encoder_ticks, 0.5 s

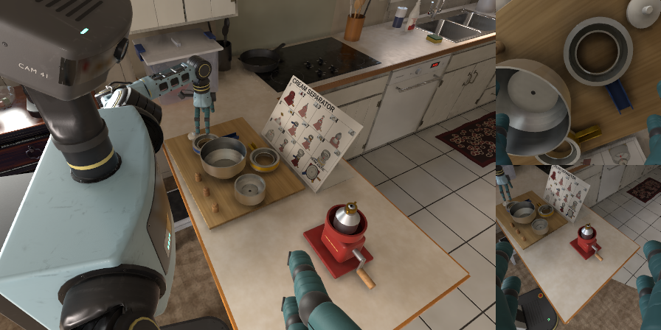R joints 25 86 39 107 -39 96 -107, 308 -296 661, 40 75 -53, 89 -45 4, 112, tips 19 -66 131, 19 66 131, -19 66 131, -19 -66 131. L joints -47 56 57 91 68 -94 -132, 240 635 182, 0 -2 -100, 25 97 -1, 112, tips 19 75 126, 19 -75 126, -19 -74 126, -19 75 126. Torso joints 898. Base. Camera 198 -347 864, 15 71 -69, 98 -21 0
2334,3026,2493,3267,1600,3145,832,112,19,-66,131,19,66,131,-19,66,131,-19,-66,131,1508,2681,2692,3082,2826,977,546,112,19,75,126,19,-75,126,-19,-74,126,-19,75,126,898,0,0,2048

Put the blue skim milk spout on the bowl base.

2334,3025,2493,3268,1599,3146,833,112,19,-66,131,19,66,131,-19,66,131,-19,-66,131,1581,2739,2472,2863,2859,1180,293,112,19,75,126,19,-75,126,-19,-75,125,-19,75,126,899,0,0,2048
